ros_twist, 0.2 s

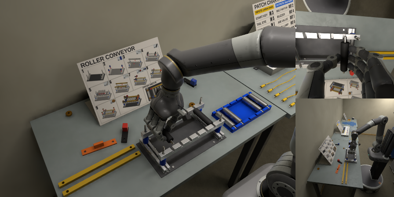R 448 180 951, 1 10 -99, -2 99 10, 19, tips 0 -22 176, 30 20 178, 0 20 178, -30 20 178. Base. Camera -20 523 1635, 64 -38 -67, -52 -85 -1

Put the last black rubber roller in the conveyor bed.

twist: {linear: {x: 0.001, y: 0.004, z: -0.061}, angular: {x: 0.00, y: 0.00, z: 0.00}}
gripper: {position: 0.004}
thumb: {thumb_x: 0.000, thumb_y: 0.000, thumb_z: 0.000}
index: {index_x: 0.000, index_y: 0.000, index_z: 0.000}
middle: {middle_x: 0.000, middle_y: 0.000, middle_z: 0.000}
ring: {ring_x: 0.000, ring_y: 0.000, ring_z: 0.000}
cmd_vel: {linear: {x: 0.000, y: 0.000}, angular: {z: 0.00}}
